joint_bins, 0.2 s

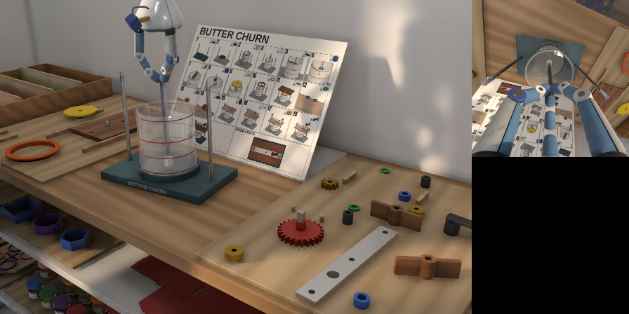R joints 38 24 5 91 -1 66 -111, 455 -262 223, 0 2 -100, 20 98 2, 1, tips 0 -7 145, 7 4 146, -9 5 146. Torso joints 584. Base. Camera -222 -1013 475, 71 59 -39, 64 -77 -1

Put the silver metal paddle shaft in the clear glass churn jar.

128 129 128 129 128 125 128 9 128 128 128 128 128 128 128 128 128 128 128 128 128
